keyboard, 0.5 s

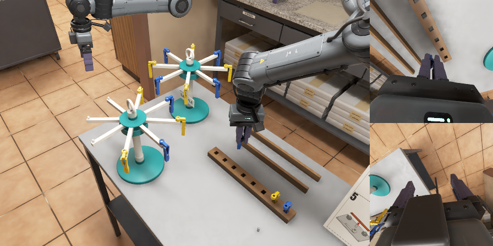R -371 571 961, -9 100 -4, -39 0 92, 94. L 177 658 637, 0 100 0, -100 0 3, 12. Base. Camera 1594, 0 68 73, 100 0 0

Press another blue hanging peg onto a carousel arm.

L> a72 r79 w4 q7 x12
